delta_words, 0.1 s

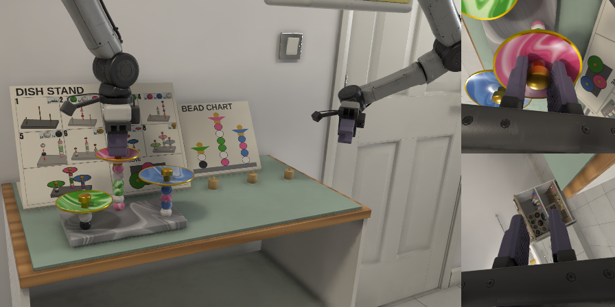R 351 334 1342, -26 44 -86, 13 90 42, 26. L -232 307 1005, 0 100 0, -29 0 96, 25. Base. Camera 1304, 2 29 96, 100 -5 0

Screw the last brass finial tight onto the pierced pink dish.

R right 0 L right 0 tipaway 0 close 25 B500500500
